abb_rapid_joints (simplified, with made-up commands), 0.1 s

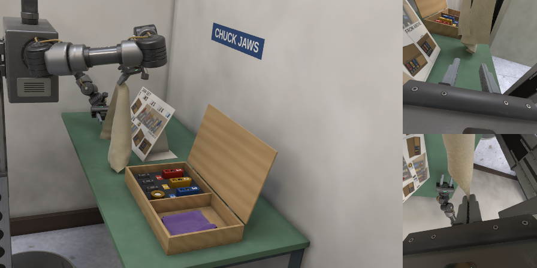R joints 102 27 -87 112 -61 33 63, 411 -33 409, -33 49 -81, -82 -57 0, 2. L joints 55 56 -108 93 1 45 -139, 411 204 136, 0 -97 -23, -100 1 -1, 40. Torso joints 922. Base. Camera -77 -1770 880, 44 83 -35, 90 -43 12
T_ROB_R: MoveAbsJ [101.7,26.8,-87.4,111.6,-60.7,33.0,63.1], v10, fine, tool0;
T_ROB_R: g_MoveTo 1.8;
T_ROB_L: MoveAbsJ [55.1,56.5,-107.8,93.2,1.4,44.6,-138.8], v10, fine, tool0;
T_ROB_L: g_MoveTo 40.3;
Set_torso [922.3];
Set_base [0.0,0.0,0.0];

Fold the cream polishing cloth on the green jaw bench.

T_ROB_R: MoveAbsJ [101.3,26.8,-87.6,111.8,-60.6,32.5,62.9], v30, fine, tool0;
T_ROB_R: g_MoveTo 0.2;
